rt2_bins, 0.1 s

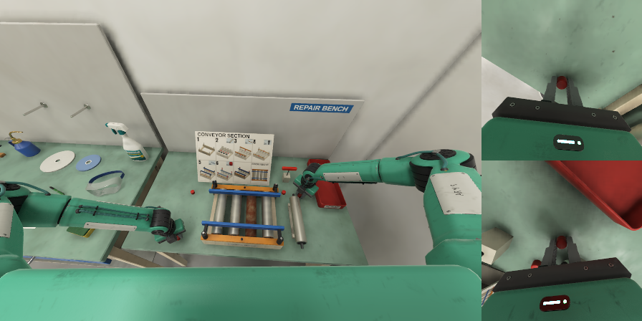R 564 -332 877, 1 1 -100, -76 -65 -1, 21. L 350 293 876, 0 -1 -100, 44 -90 1, 21. Base. Camera 132 0 1674, 65 -1 -76, -1 -100 0

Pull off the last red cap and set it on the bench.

0 128 128 128 128 130 128 162 128 128 128 128 128 128 163 128 128 128
